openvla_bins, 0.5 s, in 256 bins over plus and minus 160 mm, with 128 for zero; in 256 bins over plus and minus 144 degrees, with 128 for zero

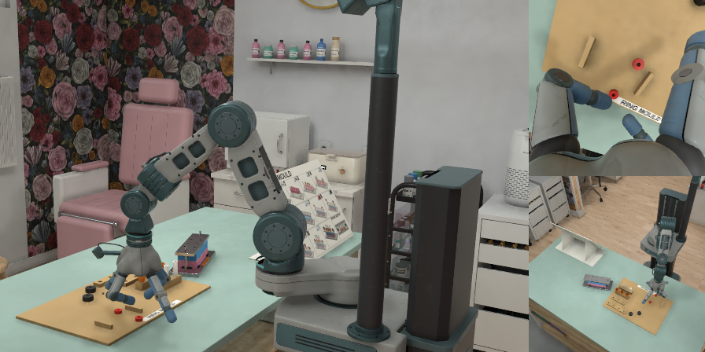R -300 314 1592, -5 97 23, 68 -13 72, 29, tips 0 -23 127, 124 0 138, 0 25 127, -124 0 138. Base. Camera 1522, 3 -98 -20

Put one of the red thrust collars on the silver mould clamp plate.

128 134 126 128 128 128 45 128 128 128 128 128 128 128 128 128 128 128 128 128 128 128
